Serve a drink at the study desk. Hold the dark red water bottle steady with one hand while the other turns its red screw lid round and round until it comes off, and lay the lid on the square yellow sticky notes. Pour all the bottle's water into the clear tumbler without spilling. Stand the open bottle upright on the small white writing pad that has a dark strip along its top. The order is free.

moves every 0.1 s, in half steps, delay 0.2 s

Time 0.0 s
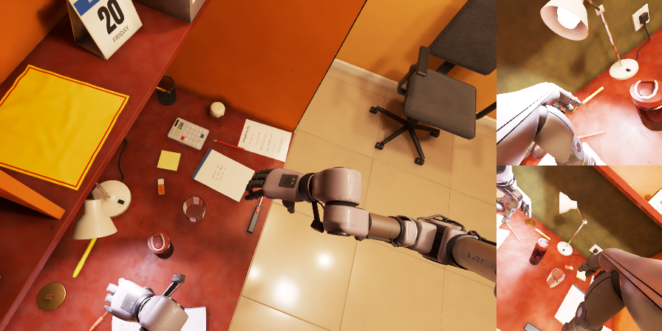C565 R539683306500600500406500534096t515488623i526605624m505606625r484606622l460602603e636663280 L458722252500600500594500466096t515512623i526395624m505394625r484394622l460398603e534649186

hold
B500498501
B498492504
B497484508
B495475512
B494467515
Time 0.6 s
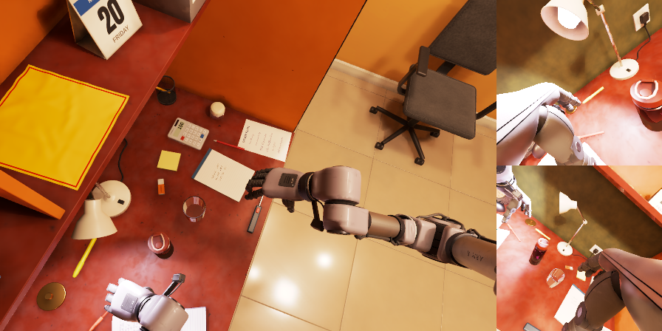C565 R539683308500600500406500533096t515488623i526605624m505606625r484606622l460602603e637663283 L458722253500600500594500467096t515512623i526395624m505394625r484394622l460398603e536649188

B492460519
B491453522
B490447525
B489443527
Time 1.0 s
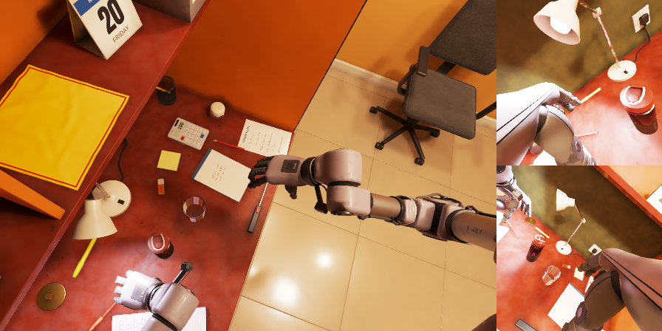C565 R542683319500600500404500528096t515488623i526605624m505606625r484606622l460602603e640663299 L464722260500600500596500472096t515512623i526395624m505394625r484394622l460398603e544649198

B488438530
B488435531
B488430533
B487429533
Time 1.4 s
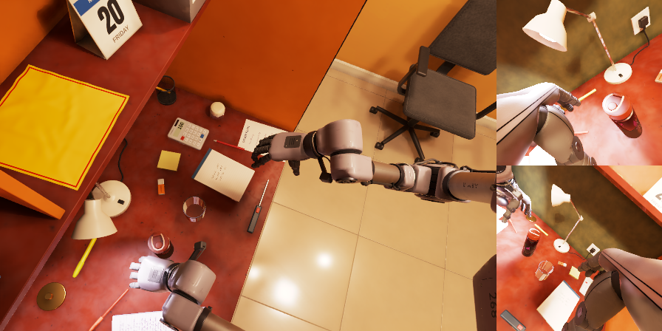C565 R544683336500600500402500520096t515488623i526605624m505606625r484606622l460602603e644663324 L472722270500600500598500480096t515512623i526395624m505394625r484394622l460398603e557649216

B487428534
B487429534
B488431533
B488431533
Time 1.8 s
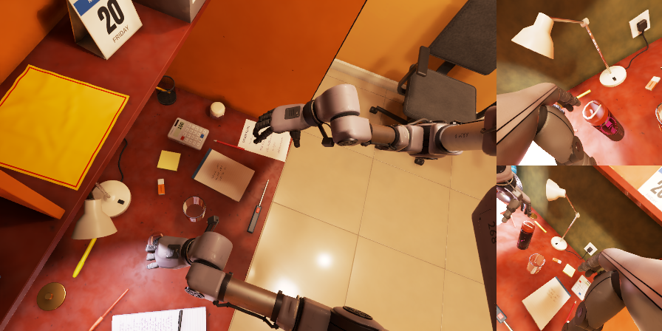C565 R545683356500600500400500510096t515488623i526605624m505606625r484606622l460602603e646663355 L480722284500600500600500490096t515512623i526395624m505394625r484394622l460398603e570649238

B488434532
B488438530
B490444527
B491449524
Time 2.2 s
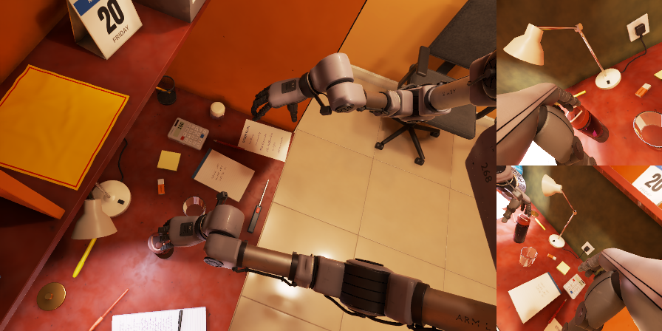C565 R544683375500600500400500500096t515488623i526605624m505606625r484606622l460602603e644663383 L486722297500600500600500500096t515512623i526395624m505394625r484394622l460398603e580649260

B492456521
B492462518
B493469515
B495476511
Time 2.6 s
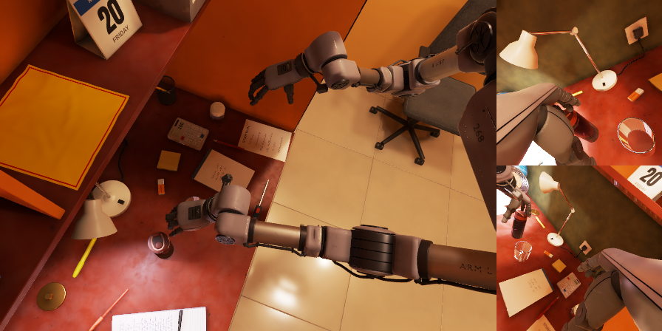C565 R542683388500600500400500494096t515488623i526605624m505606625r484606622l460602603e642663402 L489722306500600500600500506096t515512623i526395624m505394625r484394622l460398603e585649275

B497485507
B499493503
hold
hold
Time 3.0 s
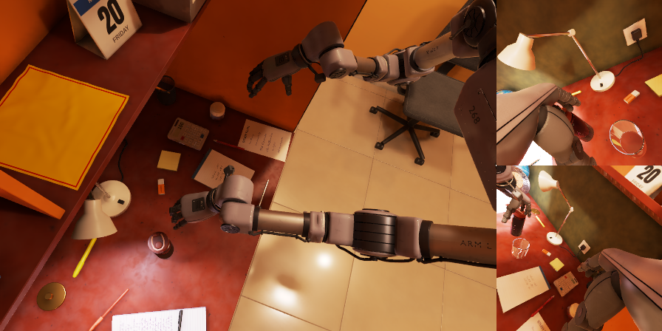C565 R542683393500600500400500492096t515488623i526605624m505606625r484606622l460602603e641663410 L490722310500600500600500508096t515512623i526395624m505394625r484394622l460398603e587649281

hold
hold
R492492496500500503500 L494498499501500504500
R480484491498500507500 L487494500502500509500
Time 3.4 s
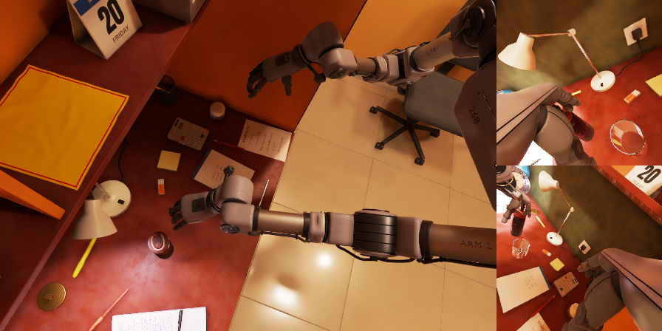C565 R541683393500600500400500492096t515488623i526605624m505606625r484606622l460602603e641663410 L490722310500600500600500508096t515512623i526395624m505394625r484394622l460398603e587649281

R465470479496500511500 L479488496502502519500
R457458468496500514500 L475482494503502526500
R445446460494500518500 L474478490503502533500
R437442456493500521500 L470472488504502537500
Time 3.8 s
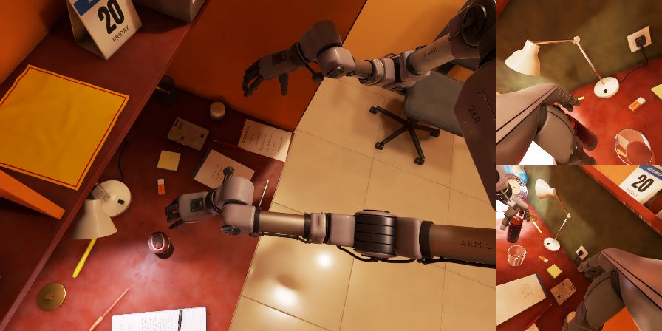C565 R535677389493600498401493492096t515488623i526605624m505606625r484606622l460602603e635666403 L486720309488599502599512508096t515512623i526395624m505394625r484394622l460398603e589650280

R434436455495500522500 L472470487504502537500
R437434453495500522500 L476466486504502537500
R441436455495500522500 L480462488503502539500
R440436456493500523500 L485462491501504537500
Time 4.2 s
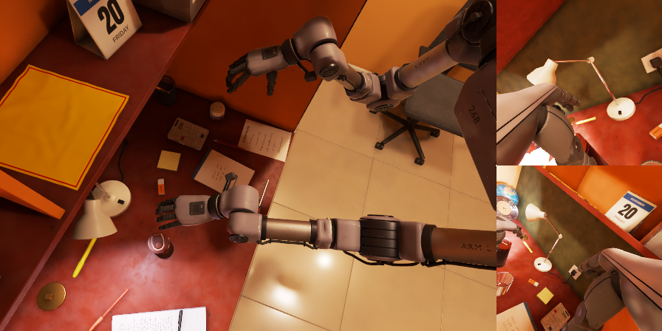C565 R521664379478597493403477492096t515488623i526605624m505606625r484606622l460602603e621670386 L479713307462593505593537507096t515512623i526395624m505394625r484394622l460398603e594655279

R441436455493500523500 L491470495501504527500
R445442457493500521500
R465464472497500512500
R487486490499500506500
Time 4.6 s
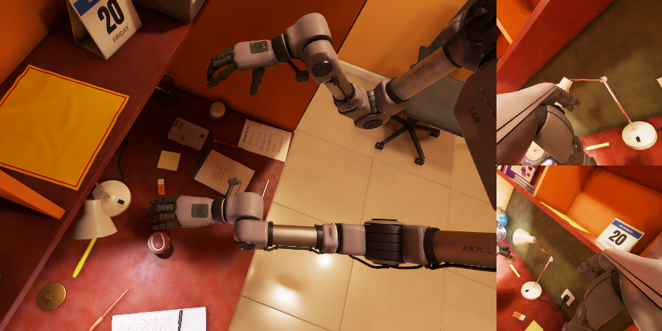C565 R508650370463592489408462494096t515488623i526605624m505606625r484606622l460602603e608668370 L476707305446584506584554505096t515512623i526395624m505394625r484394622l460398603e598657278

hold
hold
R495494497500500503500 L495494491500500503500
R488488492499500506500 L489486480497500510500
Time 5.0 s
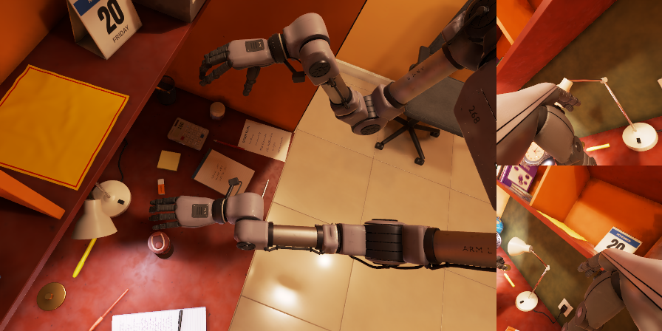C565 R506649368460591488409460494096t515488623i526605624m505606625r484606622l460602603e607668368 L476707305446584507584554505096t515512623i526395624m505394625r484394622l460398603e598657278

R478478485496500508500 L483470462495500519500
R471472480496500511500 L477458449494500528500
R474474480497500510500 L474446442493502533500
R483482485498500507500 L476440447492504535500
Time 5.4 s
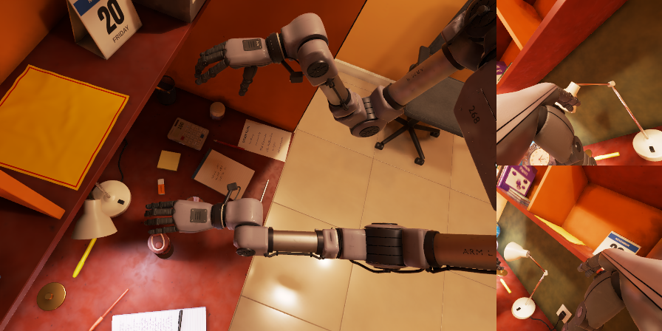C565 R502644365455589487411454494096t515488623i526605624m505606625r484606622l460602603e604666364 L472701298435576504576565504096t515512623i526395624m505394625r484394622l460398603e598658274

R491492495 L484434467495504535500
R497498500 L488428484497506535500
L493424495499508537500
L499422498500508538500
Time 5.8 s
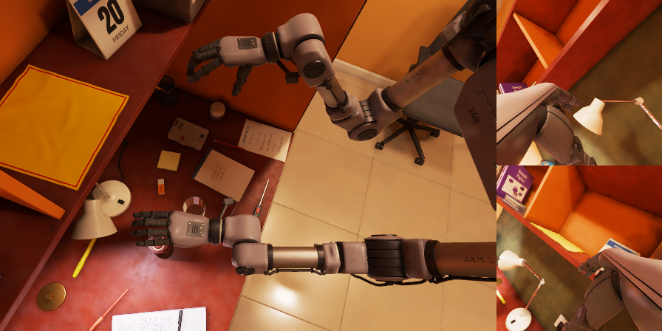C565 R499642364453587486413452495096t515488623i526605624m505606625r484606622l460602603e602665361 L467686291418558504558582499096t515512623i526395624m505394625r484394622l460398603e598659269

L504426502503510536500
L508428504505514535500
L510440503511520527500
L511456501518524516500
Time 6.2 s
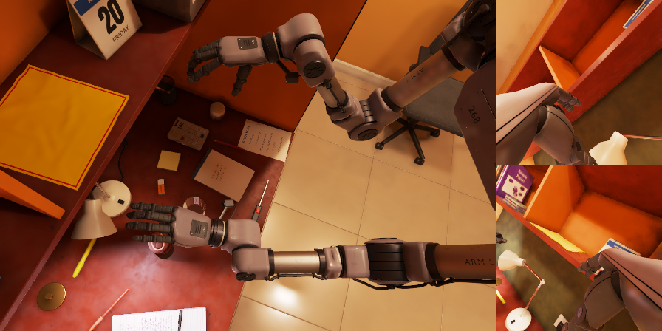C565 R499642364453587486413452495096t515488623i526605624m505606625r484606622l460602603e602665361 L468669291407534511534594496096t515512623i526395624m505394625r484394622l460398603e598659267

L510474503522528505500
L511486504524528498500
L510494503525528493500
L508500504524528489500
